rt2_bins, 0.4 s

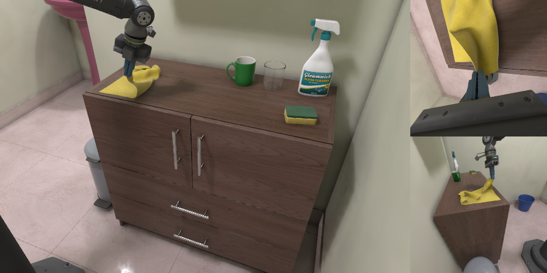R 542 -276 611, 0 36 -93, 16 -92 -35, 2. Camera -261 -879 1042, 75 29 -59, 36 -93 0

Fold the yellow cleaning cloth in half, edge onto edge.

0 128 64 107 103 137 89 255
